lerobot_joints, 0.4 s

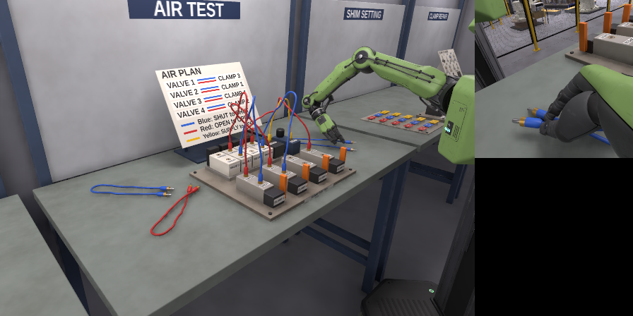R joints -63 134 73 89 79, 360 -369 884, -65 10 -75, 14 99 2, 0, tips 20 39 125, 21 55 127, 5 32 90, -10 44 111. Torso joints 588. Base. Camera 696 978 1361, 8 -92 -39, -100 -9 0
{"j1.pos": -62.5, "j2.pos": 134.3, "j3.pos": 72.8, "j4.pos": 88.6, "j5.pos": 79.2, "grip.pos": 0, "thumb_x.pos": 20.5, "thumb_y.pos": 38.8, "thumb_z.pos": 125.1, "index_x.pos": 20.8, "index_y.pos": 55.4, "index_z.pos": 126.6, "middle_x.pos": 5.5, "middle_y.pos": 32.3, "middle_z.pos": 90.2, "ring_x.pos": -9.7, "ring_y.pos": 44.1, "ring_z.pos": 111.2, "t1.pos": 588.4, "forward.pos": 0.0, "left.pos": 0.0, "turn_left.pos": 0.0}

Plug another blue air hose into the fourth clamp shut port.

{"j1.pos": -60.6, "j2.pos": 131.9, "j3.pos": 74.2, "j4.pos": 87.3, "j5.pos": 74.7, "grip.pos": 0, "thumb_x.pos": 21.7, "thumb_y.pos": 45.0, "thumb_z.pos": 123.2, "index_x.pos": 20.3, "index_y.pos": 47.0, "index_z.pos": 123.7, "middle_x.pos": 5.6, "middle_y.pos": 33.2, "middle_z.pos": 91.3, "ring_x.pos": -10.2, "ring_y.pos": 40.9, "ring_z.pos": 108.8, "t1.pos": 588.4, "forward.pos": 0.0, "left.pos": 0.0, "turn_left.pos": 0.0}
